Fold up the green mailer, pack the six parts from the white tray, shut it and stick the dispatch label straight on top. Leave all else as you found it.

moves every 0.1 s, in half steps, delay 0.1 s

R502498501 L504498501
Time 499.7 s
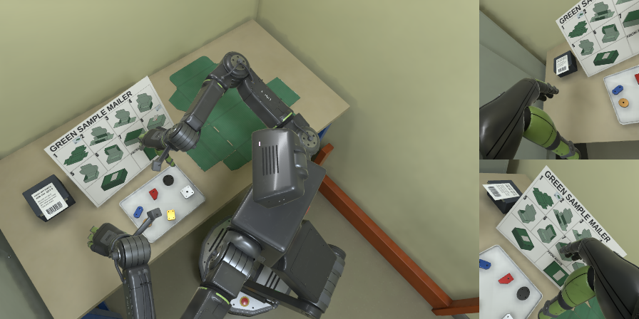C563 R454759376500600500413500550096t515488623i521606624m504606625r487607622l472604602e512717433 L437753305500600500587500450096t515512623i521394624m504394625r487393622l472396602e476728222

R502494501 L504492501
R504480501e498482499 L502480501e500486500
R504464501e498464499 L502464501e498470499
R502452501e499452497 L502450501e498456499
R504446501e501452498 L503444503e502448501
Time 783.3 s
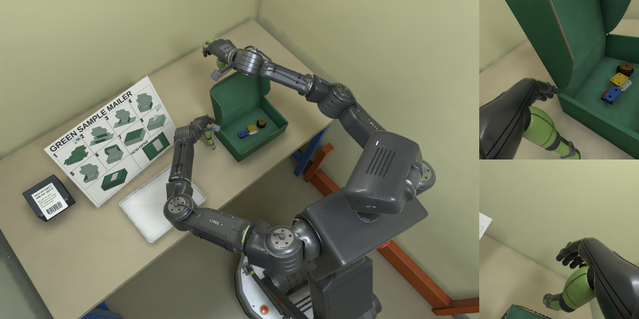C563 R495737456480594527445467576061t515509625i521585625m504585625r487586621l473588609e594719409 L499808426542591503506500400096t515512623i521394624m504394626r488393622l471396602e480751326

R491540520e482504485
R498522510
R502506501
hold
hold
hold
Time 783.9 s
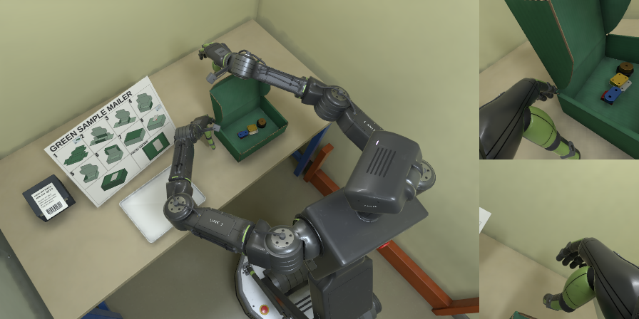C563 R492744459479594527445466576061t515509625i521585625m504585625r487586621l473588609e590719407 L499808426542591503506500400096t515512623i521394624m504394626r488393622l471396602e480751326

hold
R508498501
R509498499
R507498498
hold
hold
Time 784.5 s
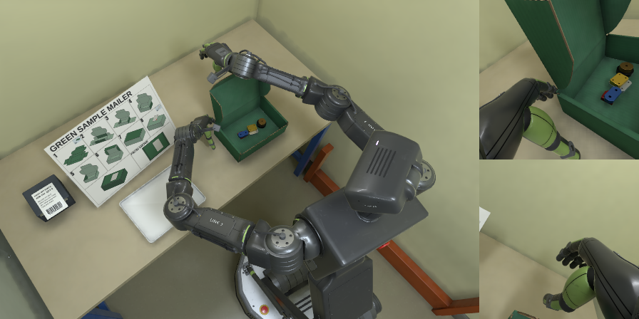C563 R493744460479594527445466576061t515509625i521585625m504585625r487586621l473588609e591719407 L499808426542591503506500400096t515512623i521394624m504394626r488393622l471396602e480751326

hold
R518504479e521498518 L510498495
R537508458 L518498492
R550506446 L515496495
R552502438
R553502436500500500500 L505496498
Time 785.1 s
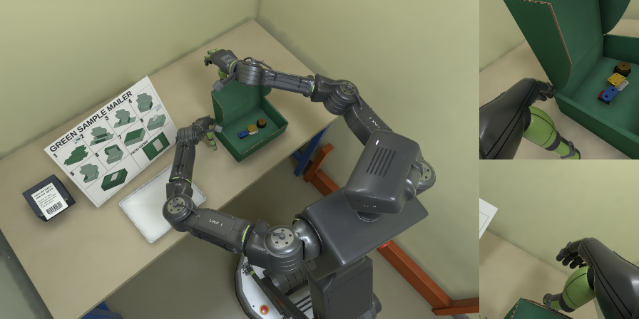C563 R498745452478594527445465576061t515509625i521585625m504585625r487586621l473588609e600720414 L501808426542591503506500400096t515512623i521394624m504394626r488393622l471396602e479750326

R553506436t500499500
R551514436500500500500e540506519 L503498499
R550520438
R550526439500500500500t500498500
R547532442
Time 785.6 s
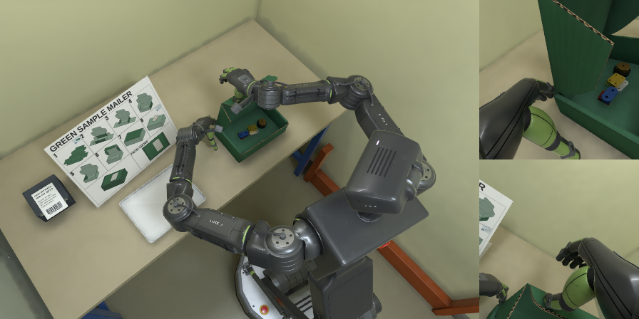C563 R512748435477593528446464576060t515510625i521585625m504585625r487586621l473588609e612722421 L501808426542591503506500400096t515512623i521394624m504394626r488393622l471396602e479750326

R546538444500500500500t499497499
R543544447e518524504
R535548457502500501500t499496500e512526502
R527548467503500503500e510526502
R522552476503500503500
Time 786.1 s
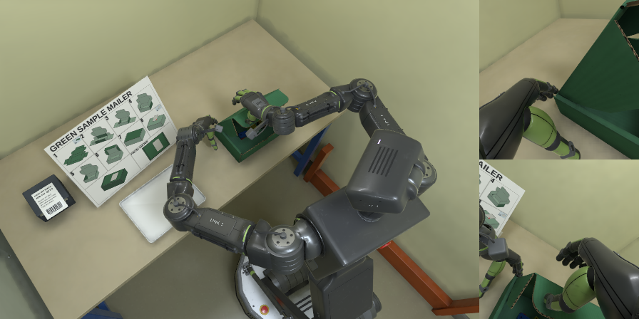C563 R523759422476592530446462575061t515509624i521585625m504585625r487586621l473588609e618728423 L501807426542591503506500400096t515512623i521394624m504394626r488393622l471396602e480750326

R515548482505500504500
R510554491506500502500
R503554499504500501500t501501500
R495552509500500500500
R489552517497500497500t501504500e496520494
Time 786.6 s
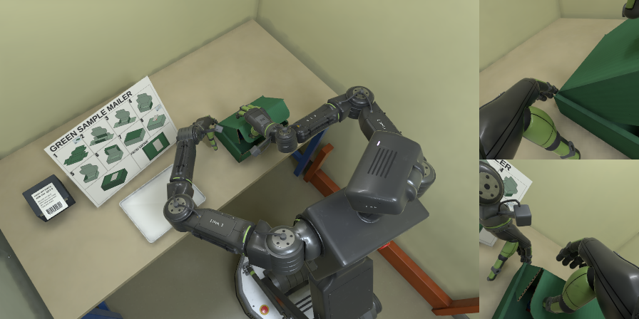C563 R527772418474591533447458574066t514504624i521585625m504585625r487586621l473588609e619738422 L501808426542591503506500400096t515512623i521394624m504394626r488393622l471396602e480750326

R485546524488500491500e492504497
R483540528480500484500t500506500e489502496 Li501502501
R485530524475500480500t500508500e485500495
R489524519475500480500t500509500e481492495
R493518514476500483500t500509501 Li501504501
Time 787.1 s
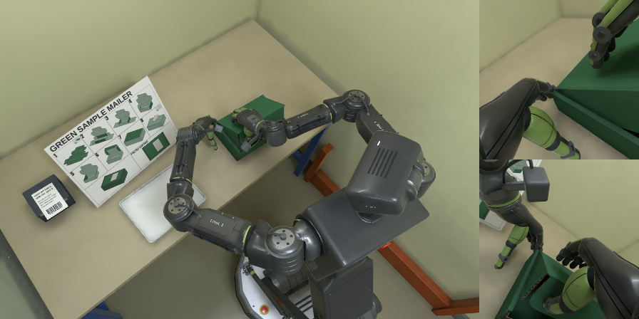C563 R523785422485597519443476579067t515504624i521585625m504585625r487586621l473588609e617740421 L501808426542591503506500400096t515512623i521392623m504394626r488393622l471396602e480750326

R495514513480500484500t501509501
R497506508488500491500t501509501 Li500503501
R501504503t501506500i500499500m500499500r500496500l500496500 Li500503501
R502504501498500499500t500508500i500496500m500498500r500495500l500494500
Rt500508500i500495500m500497500
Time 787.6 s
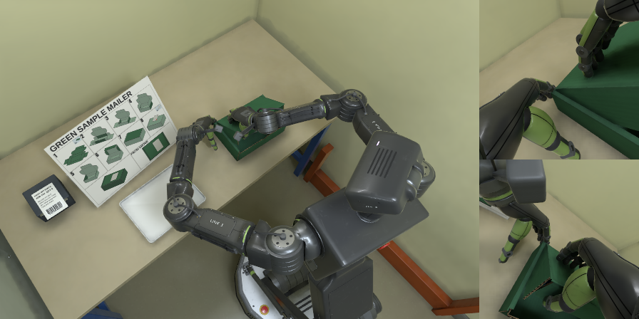C563 R521788424496600506441493581066t515506625i521586625m504587625r487585621l473587609e614738420 L501808426542591503506500400096t515512623i521394624m504394626r488393622l471396602e480750326

hold
R504512499505502504500r500499500 Li501502501
R507522498513502511500
R508530496518502515500t501508500i500498500 Li501504501
R508534495518502515500r500499500
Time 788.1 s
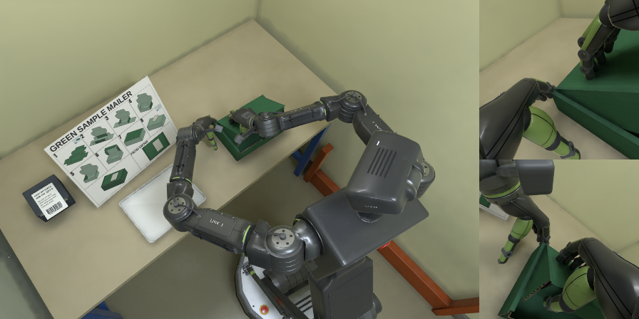C563 R521790424492599511442486581063t514506624i521583625m504586625r487582621l473582609e615740420 L501808426542591503506500400096t515512623i521393624m504394626r488393622l471396602e480750326

R508534495517502512500 Li501506502
R508532496514502509500t501506500i500501500m500500501 Li501507502
R506524500507500505500t501504500 Li501508502
R504514501t501503500
Rr500500501 Li501510503
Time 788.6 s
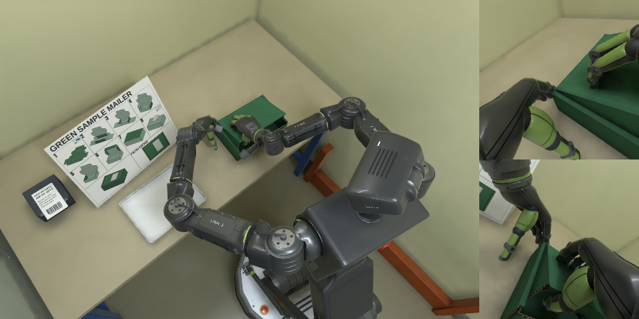C563 R522796423480594526446467577065t514506624i521584625m504587625r487582621l473582609e617747419 L501808426542591503507500400096t515512623i521396624m504394626r488393622l471396602e480750326

Rt501506500m500498500 Li500512504
Rt501509500
R503506503492502497500t501507500i500499500 Li501511503
R503504497480502486500t500502500m500499500e491486501 Li501510502
R503500492467502475500t500498500i500501500m500501500r500501500l500501500 Li501509502
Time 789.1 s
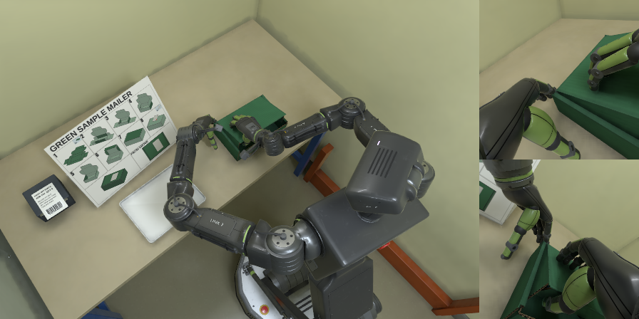C563 R522796423480595526446467577066t514505624i521584625m504588625r487583622l473582609e617747419 L501807426542591503507500400096t515512623i521398625m504394626r488393622l471396602e480750326

R504500489462500471500t500497500i500502500m500502500r500502500l500504500
R507502488463500474500t500497500i500503500m500502501r500502500l500505500
R505500493464500476500t501491500i500515500m500509500r500513500l500516496
R501498498470500478500t501492500m500509501r500515499e476480496
R501504498480500486500t501493499i500508500m501510501r500512499
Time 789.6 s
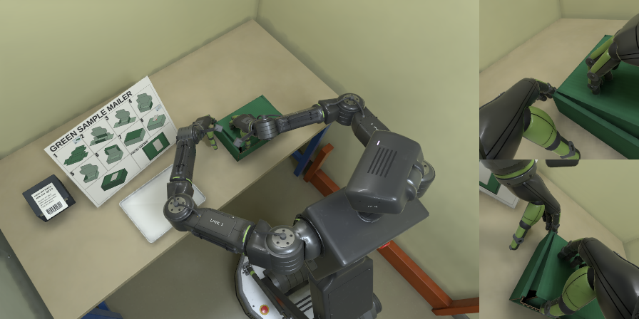C563 R524795420501600499443502582087t515494624i521595625m504597625r487591622l472591608e613742419 L501807426542591503507500400096t515512623i521400626m504394626r488393622l471396602e480750326

R503510499489500494500t500499500m501509500l500504498
R504514499t500502501i500498501
R504512499m500505500
R503512499
hold
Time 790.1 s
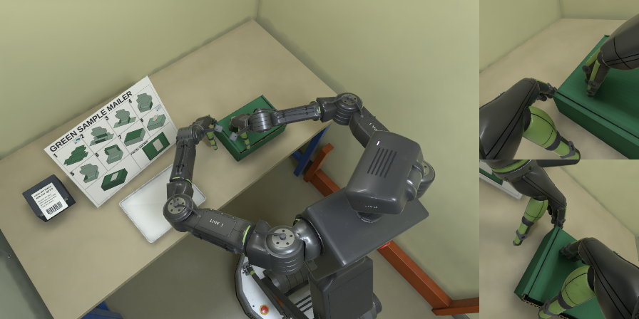C563 R524797419508599490443512581096t515491624i521603625m504604625r487602621l472601604e611741418 L501807426542591503507500400096t515512623i521400626m504394626r488393622l471396602e479750326

R504510499
R504510499m500505500
R504508499
R504494499m500504500 Li501506501
R505474498
R510450489505500504500m500501500 Li500505501
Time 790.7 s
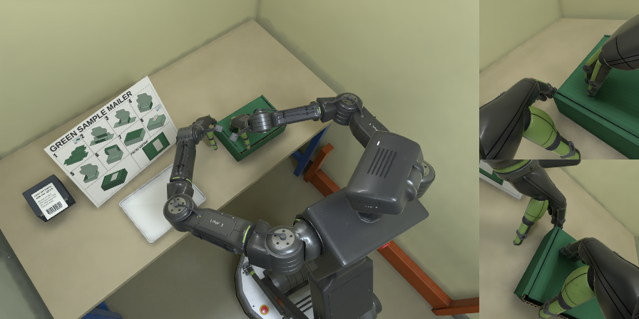C563 R524796419508599490443513581096t515491624i521603625m504607625r487602621l472602604e611741418 L501808426542591503507500400096t515512623i521403626m504394626r488393622l471396602e480750326

R518436479511500510500m500496500 Li500504501
R522442476513500511500m500495500 Li499504501
R518456481512500509500 Li499503501
R510476489507500505500 Li500501500
Li500498499
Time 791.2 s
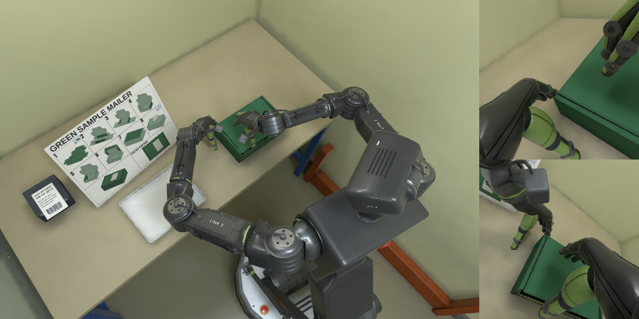C563 R527784415500600499443501582096t515491624i521603625m504603625r487602621l472602604e615736421 L501808426542591503506500400096t515512623i521406627m504394626r488393622l471396602e479750326

Li500497499
Li500499500
Li500493499
Li500491498
R501498498
hold
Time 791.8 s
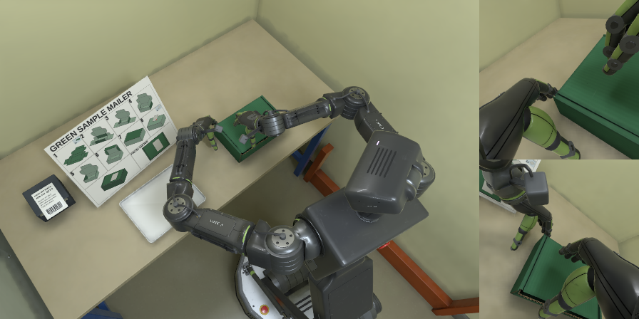C563 R528783415500600500443500582096t515491624i521603625m504603625r487602621l472602604e615736421 L501808426542591503506500400096t515512623i521398625m504394626r488393622l471396602e479751326

hold
hold
R519492513505498504500e521494508 L482492491
R536486530512496509500e547490517 L460482481
R549480546518496515500e569492521 L460460469
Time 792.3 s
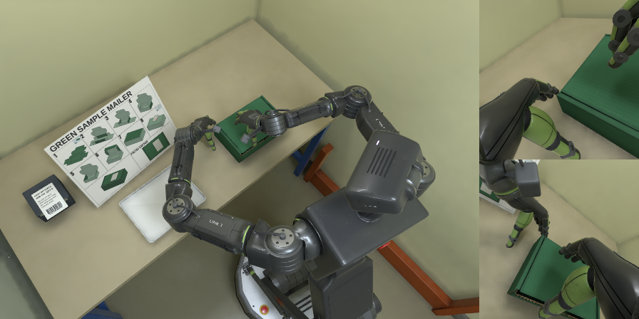C563 R529782417498600503442496581096t515491624i521603625m504603625r487602621l472602604e617735422 L498807424542591503506500400096t515512623i521395624m504394626r488393622l471396602e479750325

R560478552522496516500e587500519 L472440456
R566474558524494517500e593496515 L476424444503498503500
R567478561524494517500e601500509 L474428437506494507500
R567478561523494519500e602502501 L464450436513486511500
R565476560523494519500 L452468438518482515500
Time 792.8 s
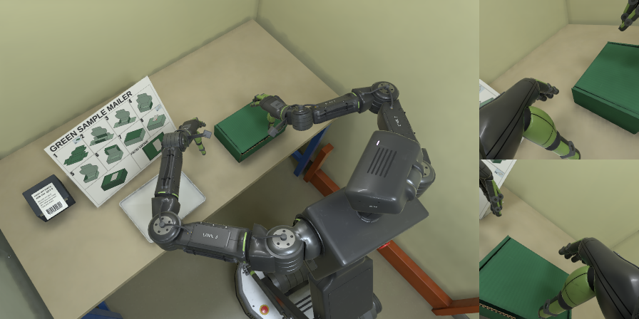C563 R545776434481596523441470575096t515491624i521603625m504603625r487602621l472602604e640734426 L489791411538592508510504401096t515512623i521395624m504394626r488393622l471396602e472742310

R564480557522496516500 L450482439519480518500
R559480554520496516500 L450486444520480520500
R546484542517496512500 L450488444520480520500
R533490531512498509500 L448488443521480518500
R518494515 L448488443521480518500
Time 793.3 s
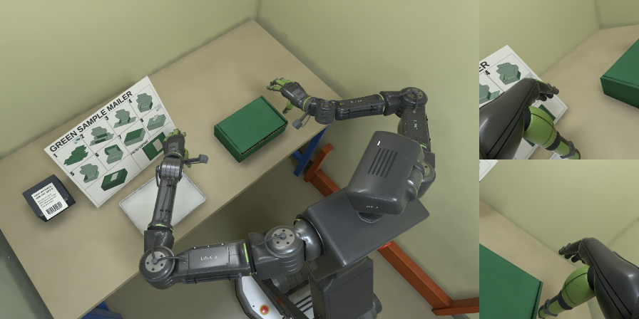C563 R559771449467586539444449565096t515491624i521603625m504603625r487602621l472602604e665735423 L474786395517593531526526407096t515512623i521395624m504394626r488393622l471396602e470736285

R507496505501500503500 L450490444521482518500
L458490451519484518500
L464492459516486514500
L467492462514486514500
L468492465512486513500
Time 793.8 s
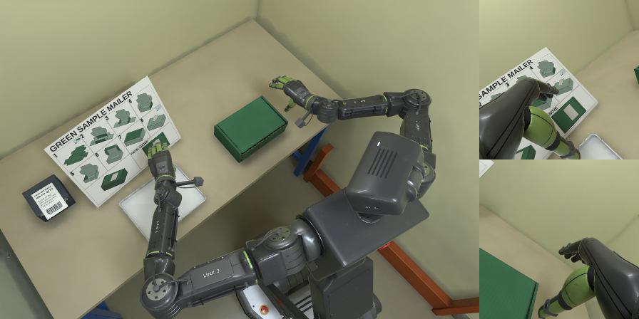C563 R560770450465585540444447564096t515491624i521603625m504603625r487602621l472602604e668736422 L461784382496587548534547418096t515512623i521395624m504394626r488393622l471396602e473732267

L468492465512486513500
L471492464514486514500
L466490460516486514500
L459488455520484516500
L455488449521482518500
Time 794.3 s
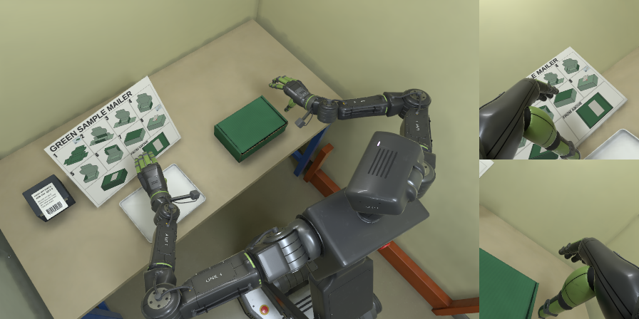C563 R560770450465585540444447564096t515491624i521603625m504603625r487602621l472602604e668736422 L450782372478579558537561430096t515512623i521395624m504394626r488393622l471396602e476726260

L453488447521482518500
L452490446521480518500
L452490446522480521500
L456490452518482520500
L465492462516486514500
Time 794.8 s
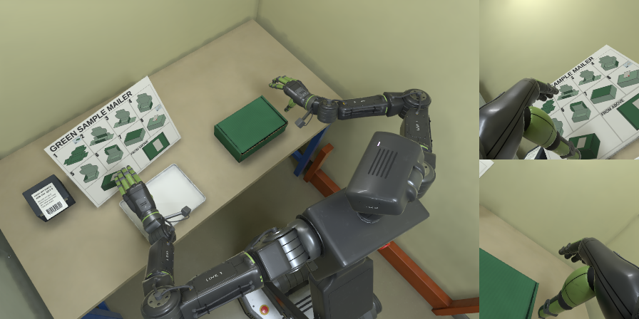C563 R560770450465585540444447564096t515491624i521603625m504603625r487602621l472602604e668736422 L437779359456562565536579449096t515512623i521395624m504394626r488393622l471395602e477721258

L477494475511490510500
L491496488
hold
hold
B500501500
B499506499
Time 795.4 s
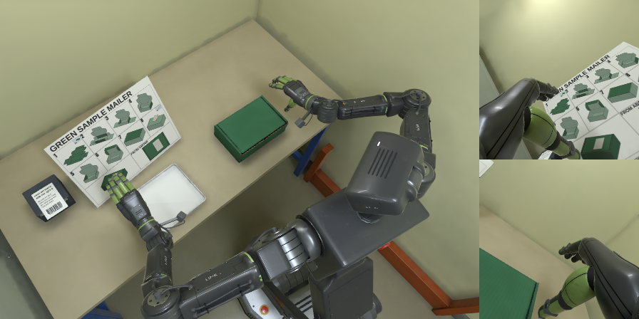C563 R560770450465585540444447564096t515491624i521603625m504603625r487602621l472602604e668736422 L431778354447553566533585459096t515512623i521395624m504394626r488393622l471396602e477722258

R501498498 B499515497
B498525495
B497534494
B496541492
B496548491
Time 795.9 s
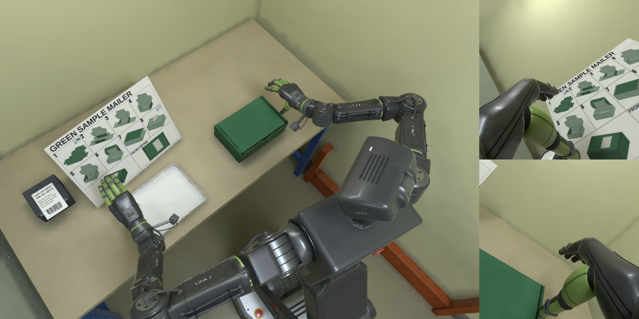C563 R554770446466585540445447565096t515491624i521603625m504603625r487602621l472602604e660736416 L424777351448553567532585458096t515512623i521395624m504394626r488393622l471396602e468722254

B495553490
B495556490
B495557489
B495557489
B495555490
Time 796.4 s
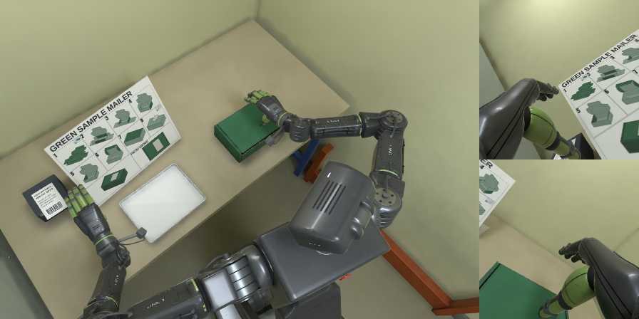C563 R534770431468585541448447567096t515491624i521603625m504603625r487602621l472602604e640736397 L401778341450553569531585457096t515512623i521395624m504394626r488393622l471395602e441722243

B496551491
B496545491
B497538492
B497530494
B498520497
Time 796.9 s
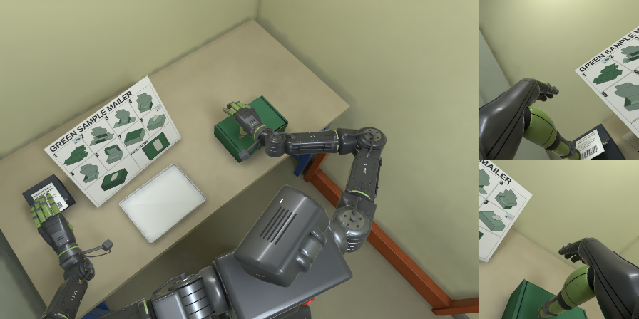C563 R515770418469585543450448569096t515491624i521603625m504603625r487602621l472602604e621736381 L379778333453553571529585456096t515512623i521395624m504394626r488393622l471396602e416722234

B499510498
hold
hold
hold
hold
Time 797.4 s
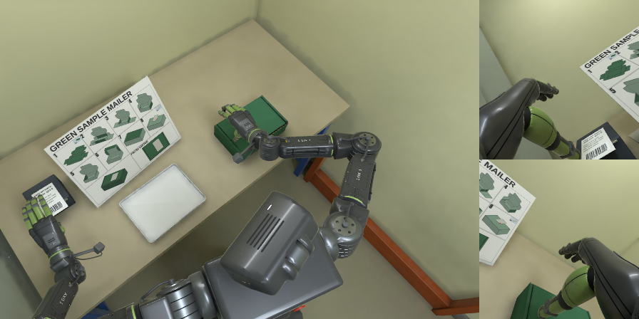C563 R513770416469585543451447570096t515491624i521603625m504603625r487602621l472602604e617736377 L375778332453553571528585455096t515512623i521395624m504394626r488393622l471396602e411722233

hold
hold
hold
hold
hold
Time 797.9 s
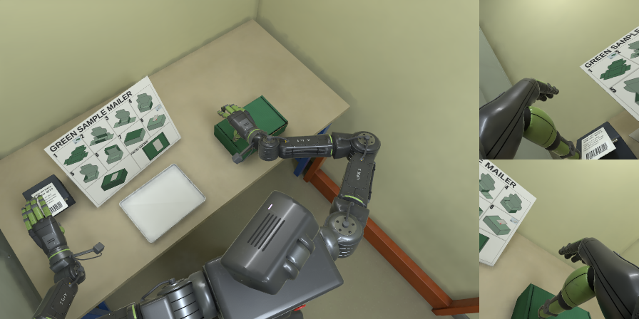C563 R512770416469585543451447569096t515491624i521603625m504603625r487602621l472602604e617736378 L375778332453553571529585456096t515512623i521395624m504394626r488393622l471395602e411722233

hold
Lm500501500
Li499499500m500515500r500507501l501502501
Li497499500m501544487r500539496l502518507
Li495500500m502556462r502563470l505551499
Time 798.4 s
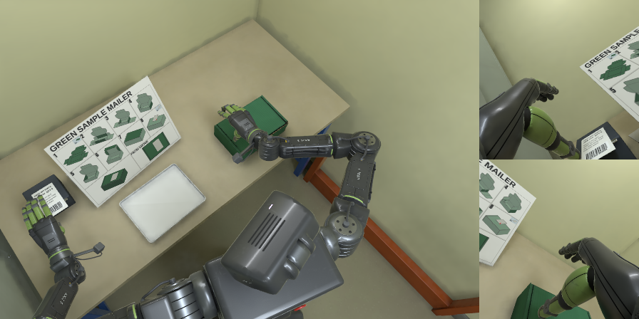C563 R512770416469585543451447569096t515491624i521603625m504603625r487602621l472602604e617736378 L375778332453553571529585456096t515512623i520394624m504405626r488399623l472397603e411722233

Lm502540455r502553450l507562473
Lm502517469r502524455l505541454
Lr501504477l502514462
Lm500502493l500500482
Lr500500498
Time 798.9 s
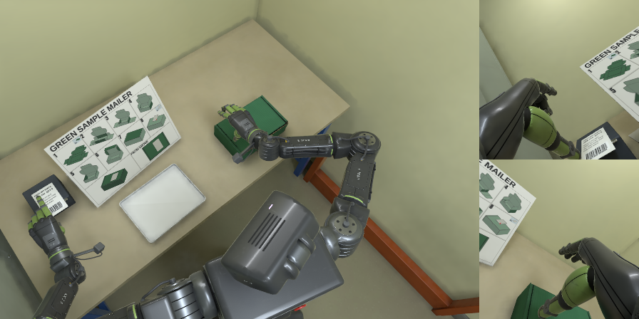C563 R512770416469585543451447569096t515491624i521603625m504603625r487602621l472602604e617736378 L375778332453553571529585456071t515512623i516395624m506456579r490460570l478462564e411722233

Lr500499496l501499497
Lm500500499
Lr500500498
Lr500500499
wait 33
L501522503504500501500t500498501i500504501
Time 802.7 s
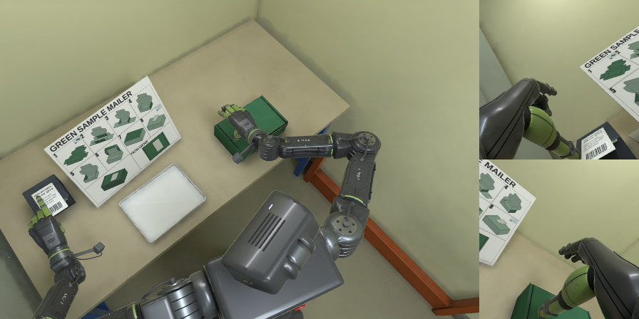C563 R512770416469585543451447569096t515491624i521603625m504603625r487602621l472602604e617736378 L375778332453553571529585456071t515512623i516395624m506457574r490460566l479461559e411722233

L502550507505500504500t500489501i500517501
L501568509507500505500t500488501i499516501
L500576511509500505500t500487501i500513500
L500574511509500505500i500513500
L498564512507500505500i500513500
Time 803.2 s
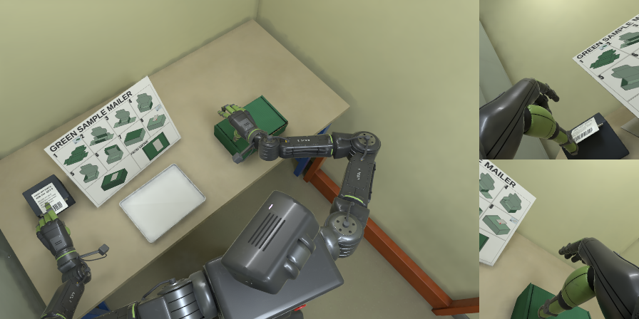C563 R512770416469585543451448569096t515491624i521603625m504603625r487602621l472602604e617736378 L374792334452548574526588460051t515500626i515412625m506457574r490460566l479461559e411738236

L492544516t500498498i500512500
L489524519502500501500t500493499
L486508520t500490500i500505500
L485500518t500489500i500504500
L491496512t500489500
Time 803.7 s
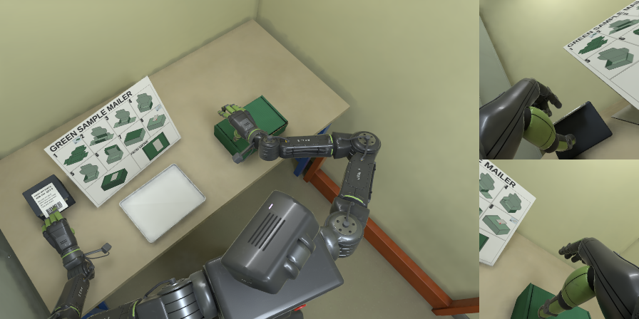C563 R512770416469585543451447569096t515491624i521603625m504603625r487602621l472602604e617736378 L371803339451544575524590463033t515490624i515428625m506457574r490460566l479461559e414752242

Lt500489500
Lt500497499i500506499m500500499
Lt500497500i499500500m500499500
Lt500496499i500504499m500500499
L501498498t500490498i501508498m500500497r500500497l500500498
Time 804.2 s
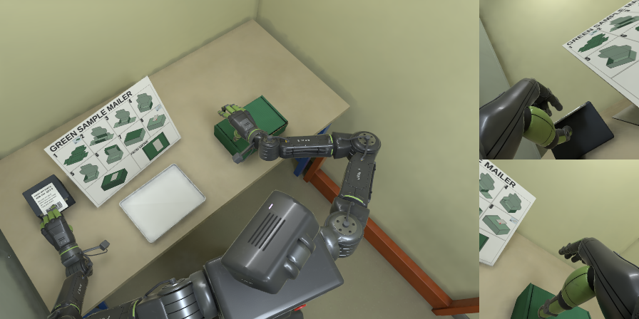C563 R512770416469585543451447569096t515491624i521603625m504603625r487602621l472602604e617736378 L370803340451544575524590463018t515478624i516433625m506457574r490460566l479461559e414753243

Lt500496500i500504500m500500501r500501500l500501500
Lt499498501r500500501l500500501
Lt499500501i499500501m500500502r500500501
Lt500497501i500503501
Lt500495500
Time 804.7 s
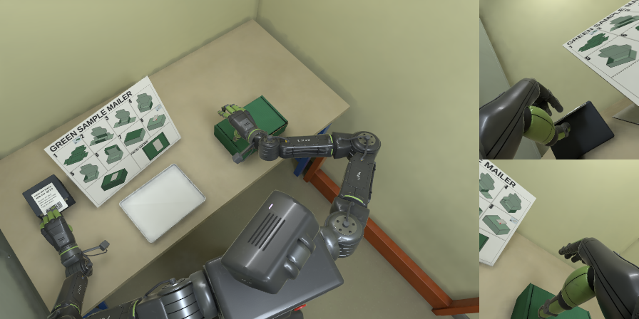C563 R512770416469585543451447569096t515491624i521603625m504603625r487602621l472602604e617736378 L370803340451544575524590463011t515472624i515436625m506457574r490460566l479461559e414753243

Lt500495500i500505500
Lt500494500i501506500
Li501506500
Lt500495500i501506500
Lt500495500i501506500
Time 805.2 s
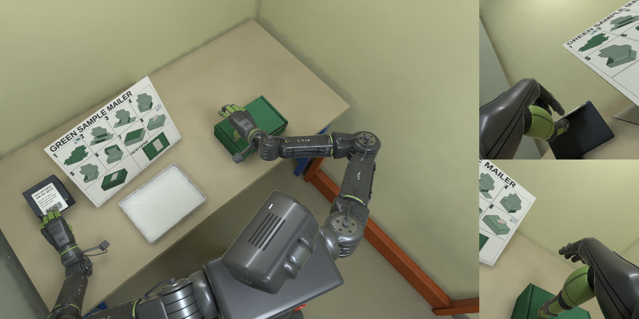C563 R512770416469585543451447569096t515491624i521603625m504603625r487602621l472602604e617736378 L370803340451544575524590463000t515465625i516444626m506457574r490460566l479461560e414753243

Lt500495500i500504499
Lt500494499i500502499
Li501506498m500500499r500500499l500500499
Lt501493497i501507498m500500497r500500497l500500497
hold
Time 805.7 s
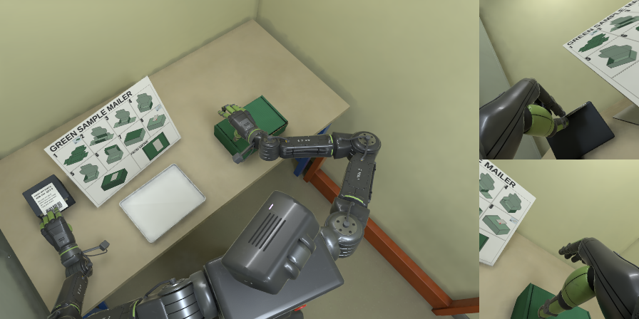C563 R512770416469585543451447569096t515491624i521603625m504603625r487602621l472602604e617736378 L370803340451544575524590463000t515462625i517448626m506457574r490460566l479461560e414753243

Lm500500497r500500497l501500497
Lm500500497r500500497
Lm500500497l500499498
Lm500500497r500499498l500499498
hold
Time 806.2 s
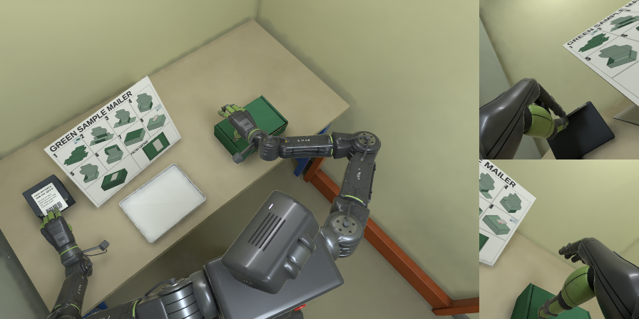C563 R512770416469585543451447569096t515491624i521603625m504603625r487602621l472602604e617736378 L370803340451544575524590463000t515462624i517448626m506456569r490460561l479460555e414753243

L507492494502500501500
L513484488505500504500t500494498m500499499r500499499l500500499
L520472482507500505500
L525456473507500505500
L523444472506500507500
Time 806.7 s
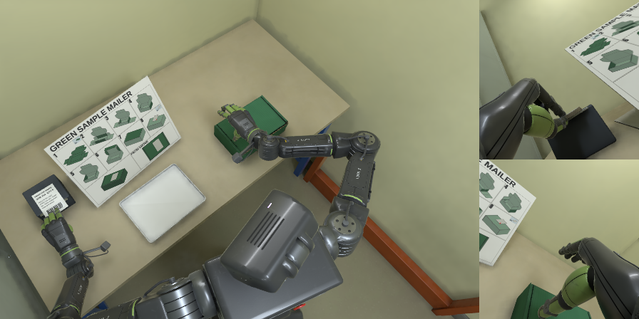C563 R512770416469585543451448569096t515491624i521603625m504603625r487602621l472602604e617736378 L371800339450541577523591466000t515461624i517449625m506456566r490459559l478460554e414751242

L522442474507500505500
L525440471507502505500
L533438463
L539438457502500501500
L543438452
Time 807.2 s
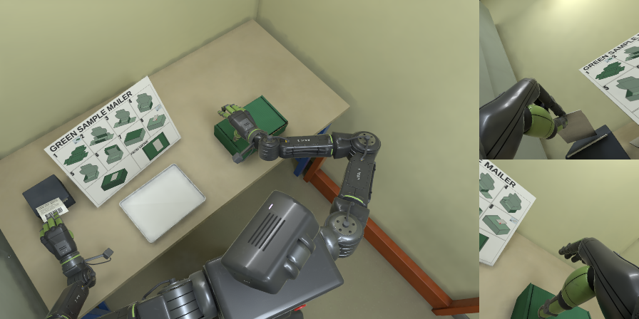C563 R512770416469585543451448569096t515491624i521603625m504603625r487602621l472602604e617736378 L378785330449535579519594471000t515461624i517449625m506456566r490459559l478460553e411736235

L541446453
L533456461
L523470477
L510486489
hold
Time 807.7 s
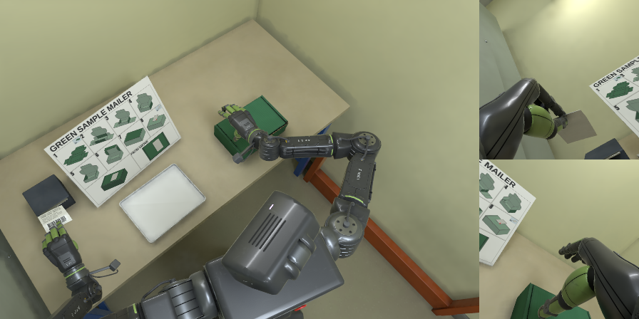C563 R512770416469585543451447569096t515491624i521603625m504603625r487602621l472602604e617736378 L388772320449535578519594471000t515461624i517449625m506456566r490459559l478460553e412718233

hold
hold
hold
L504496499
L504496499
L504496499
